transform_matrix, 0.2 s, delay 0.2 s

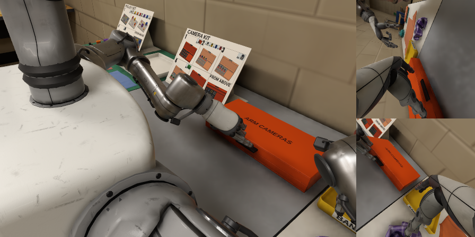R 515 -202 166, 0 0 -100, 92 40 0, 104, tips 9 -10 133, 26 111 135, 7 113 136, -11 43 71. L 511 106 105, 63 9 -78, -18 98 -3, 72, tips 9 10 133, 16 -110 135, 7 -47 80, -11 -43 71. Base. Camera 29 -309 585, 45 69 -56, 84 -55 0
right matrix: -0.398 0.917 0.001 0.515 0.917 0.398 -0.001 -0.202 -0.002 0.001 -1.000 0.166; gripper: 0.104; thumb: 0.009 -0.010 0.133; index: 0.026 0.111 0.135; middle: 0.007 0.113 0.136; ring: -0.011 0.043 0.071
left matrix: -0.760 -0.178 0.625 0.511 -0.158 0.983 0.088 0.106 -0.631 -0.032 -0.775 0.105; gripper: 0.072; thumb: 0.009 0.010 0.133; index: 0.016 -0.110 0.135; middle: 0.007 -0.047 0.080; ring: -0.011 -0.043 0.071
base: 0.000 0.000 0.000

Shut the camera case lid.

right matrix: -0.399 0.917 0.001 0.514 0.917 0.399 0.001 -0.202 0.000 0.002 -1.000 0.166; thumb: 0.009 -0.011 0.133; index: 0.026 0.113 0.136
left matrix: -0.805 -0.247 0.540 0.500 -0.214 0.969 0.124 0.121 -0.554 -0.016 -0.833 0.123; gripper: 0.073; index: 0.016 -0.112 0.134; middle: 0.007 -0.047 0.079; ring: -0.011 -0.043 0.072
base: 0.000 0.000 0.001
